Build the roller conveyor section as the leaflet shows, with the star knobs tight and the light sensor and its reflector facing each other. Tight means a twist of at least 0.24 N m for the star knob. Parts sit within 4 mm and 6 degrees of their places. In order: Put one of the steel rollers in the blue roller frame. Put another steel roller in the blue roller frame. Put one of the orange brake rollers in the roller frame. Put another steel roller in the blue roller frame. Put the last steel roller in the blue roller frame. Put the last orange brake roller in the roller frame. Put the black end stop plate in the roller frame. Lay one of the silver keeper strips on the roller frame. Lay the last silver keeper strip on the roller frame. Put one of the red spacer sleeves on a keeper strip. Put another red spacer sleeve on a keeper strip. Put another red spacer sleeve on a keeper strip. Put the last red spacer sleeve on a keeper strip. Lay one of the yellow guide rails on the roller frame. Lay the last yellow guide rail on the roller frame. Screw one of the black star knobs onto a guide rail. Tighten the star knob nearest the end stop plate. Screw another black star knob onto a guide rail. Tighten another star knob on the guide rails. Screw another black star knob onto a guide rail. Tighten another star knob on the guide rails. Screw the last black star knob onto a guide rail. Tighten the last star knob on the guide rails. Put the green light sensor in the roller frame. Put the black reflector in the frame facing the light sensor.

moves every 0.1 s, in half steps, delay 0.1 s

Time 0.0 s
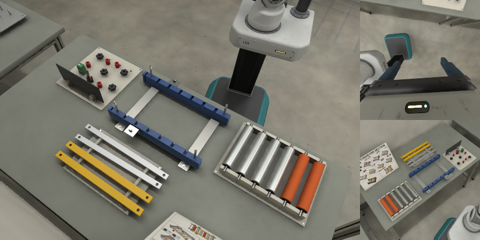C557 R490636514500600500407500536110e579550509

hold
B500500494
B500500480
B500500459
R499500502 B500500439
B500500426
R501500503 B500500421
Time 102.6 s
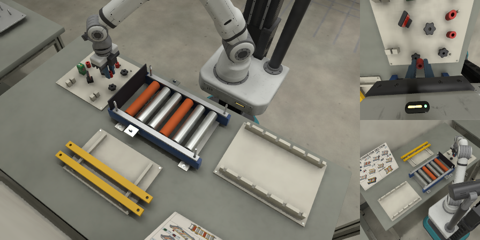C557 R438703439499600500552500585018e520594454

R620428508
R614448506
R604470505
R583490504
R559502505
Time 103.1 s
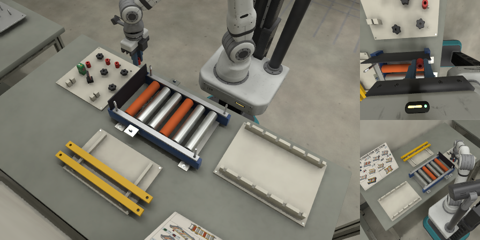C557 R465689441499600500552500585018e545585458

R535506503
R516506501
R506506500
R503506499
hold
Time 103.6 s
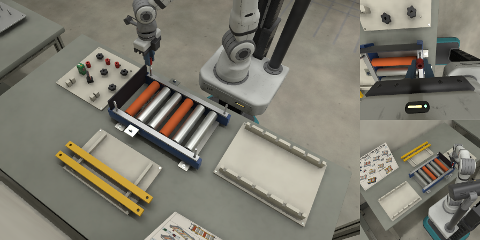C557 R474690441500600500552500585018e552584460

R500500500
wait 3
R500502500
R500508500
R500512500
R500512500
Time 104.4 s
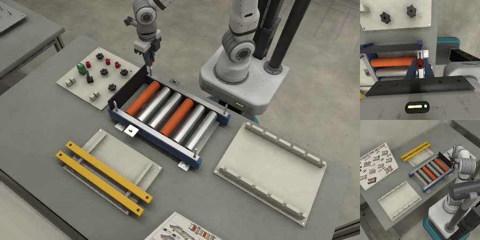C557 R474692441500600500552500585018e551584460

R500510500
R500510500
R500512500
R500512500
R500512500
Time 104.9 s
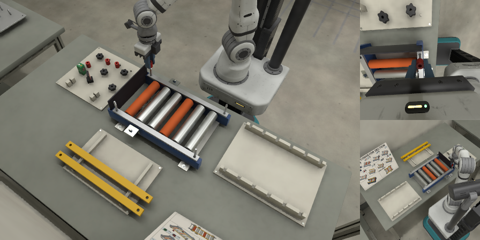C557 R474694441500600500552500585018e550584459

R500510500
R500510500
R500512500
R500512500
R500512500
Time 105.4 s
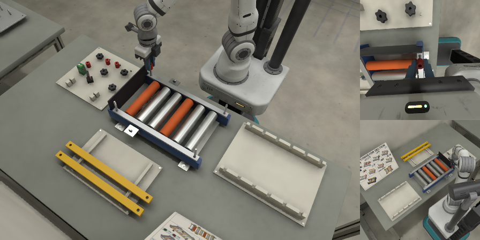C557 R474698441500600500552500585018e548584459

R500512500
R500512500
R500510500
R500510500
R500510500
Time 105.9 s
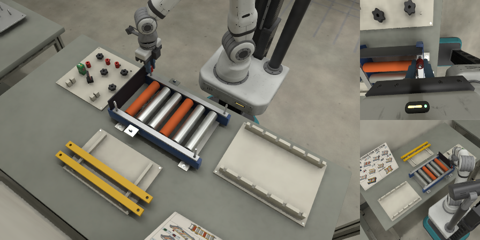C557 R474701441500600500552500585018e546585458

R500512500500498500500
R500512500
R500512500
R500512500
R500512500
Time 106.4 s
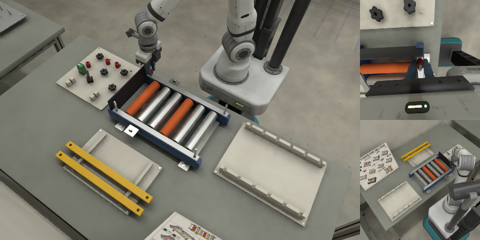C557 R474704441500600500551500586018e543585458

R500510500
R500510500
R500510500
R500508500
R500504500
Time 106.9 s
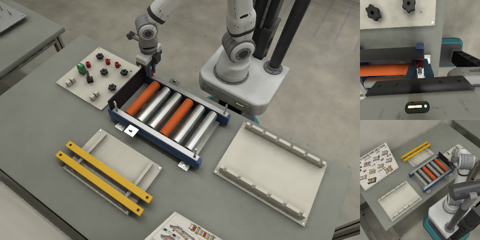C557 R474707441500600500551500586018e542586457

hold
hold
R500502500500500500513
hold
hold
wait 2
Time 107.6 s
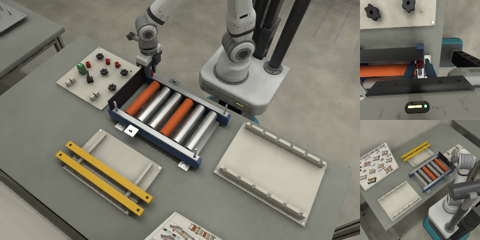C557 R474708441500600500551500586031e541586457

hold
R500486500
R500464500
R502446501
R499436502
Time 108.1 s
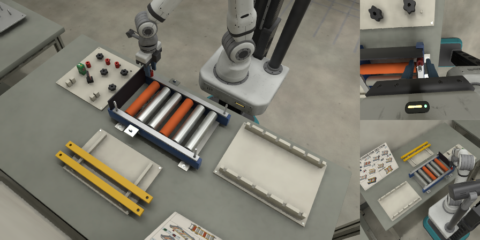C557 R474701441500600500551500586031e546585458

R494438504500496500500
R486446510500490500500
R462468525500474500500
R431498545500450500500
R405526559501432498500
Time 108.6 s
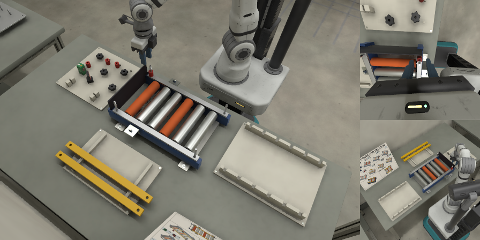C557 R466691447500600500533500594031e546585460

R393546568500422500500
R393558570501422503500
R398562567501426503500
R412560557501436503500
R431560545502450501500
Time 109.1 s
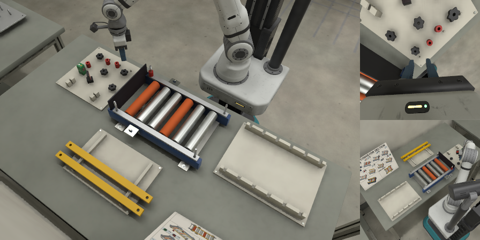C557 R439705463500600499467501595031e518595463

R455546529501466503500
R474524515501480503500
R491504508
R497500501500498500500
hold
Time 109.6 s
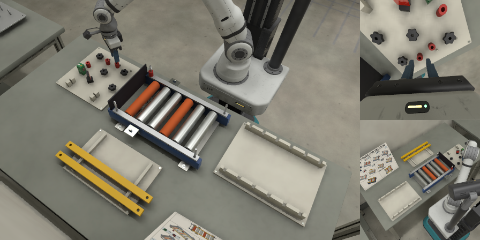C557 R433711468500600500452500587031e510599465

hold
hold
hold
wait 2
R502516501
R503532499
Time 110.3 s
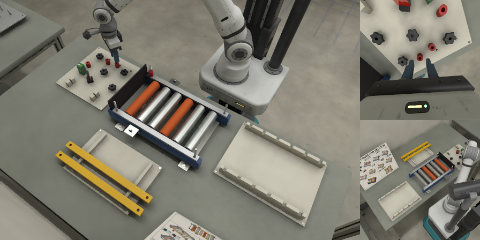C557 R433712467500600500451500587031e509600465

R501542498
R500542500
R500536500
R500524500
R500510500
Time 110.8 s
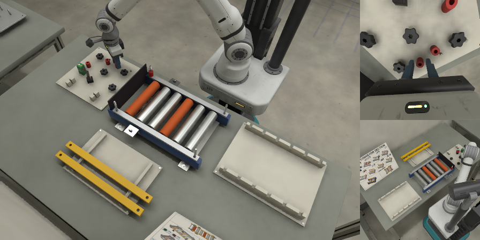C557 R433721467500600500452500587031e505602465

hold
hold
R500500500
R500500500500500500478
hold
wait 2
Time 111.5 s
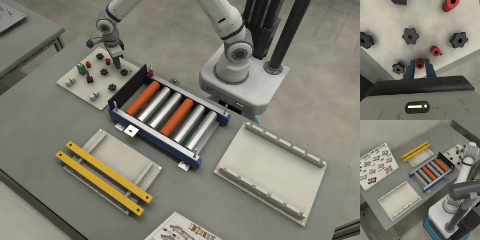C557 R433722467500600500452500587018e504603465

hold
hold
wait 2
R500486500
R501470498
R502462488500504500500
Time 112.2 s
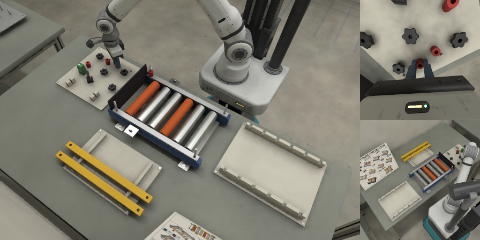C557 R433721467500600500452500587017e505603465

R504460474500510500500
R509452440500522500500
R514442408500532500500
R517438385500538500500
R517438379500542500500
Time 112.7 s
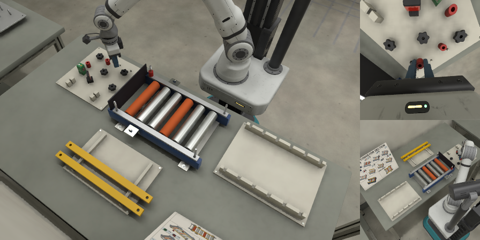C557 R435708452500600500468500595017e514597457

R517436377500542500500
R518438375498542499500
R517438377498542499500
R517444379498542499500
R517466384498540499500
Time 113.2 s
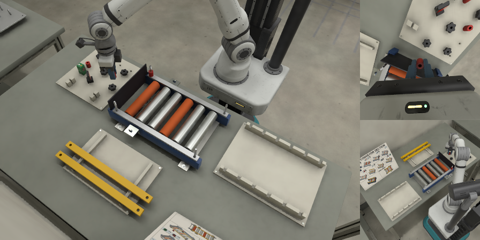C557 R440691420499600501507499600017e522594446

R516492394498538499500
R512508413498530499500
R509510435500522500500
R506508464500514500500
R502508482
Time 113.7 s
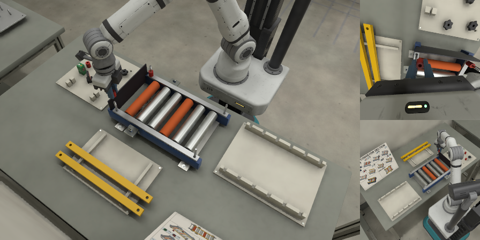C557 R444689397500600501533499594017e520596439

R499506496498502499500
R500504500
hold
hold
hold
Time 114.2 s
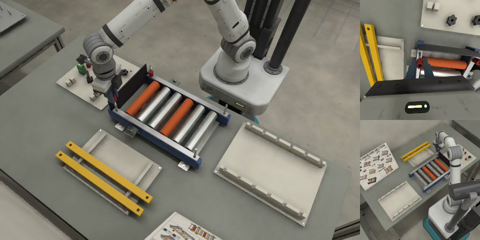C557 R444691395500600500536500593017e520597438

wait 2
R500502500
R500506500
R500510500
R501512498
R501512498
R500512500
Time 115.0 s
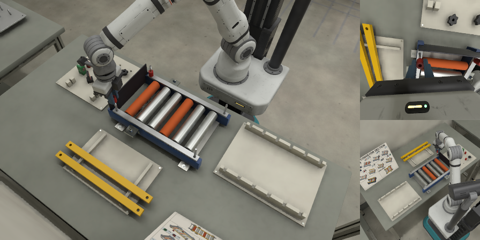C557 R444693395500600500536500593017e519597437

R500512500
R500512500
R500510500
R500510500
R500510500
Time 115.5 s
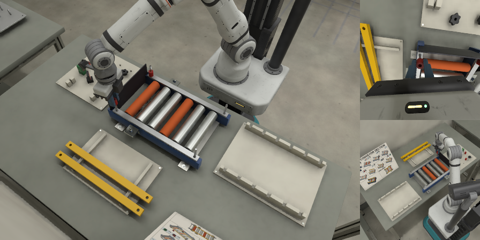C557 R444696395500600500536500593017e518598437

R500512500
R502512501
R501512503
R500500500500500500500
hold
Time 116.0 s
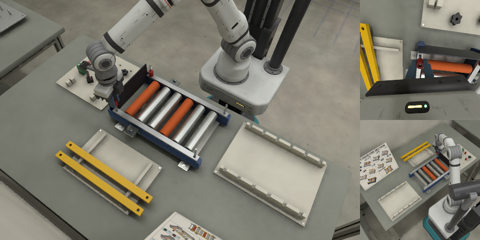C557 R444698395500600500536500593017e518598436

hold
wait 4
R501500503
hold
R500500500
R497500497
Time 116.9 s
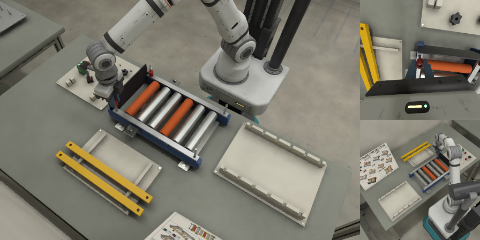C557 R444698395500600500536500593017e518598437

R499500497
R503500499
R504500501
R503500505
R500500506
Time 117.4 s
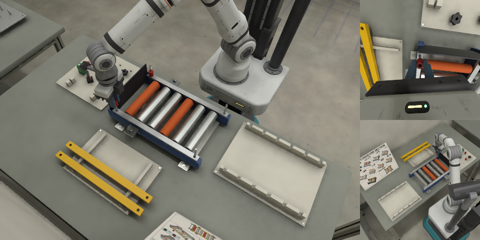C557 R444698395499600500536500593017e518598436

R497500503
R496500501
R496500499
R498502499
R500502500
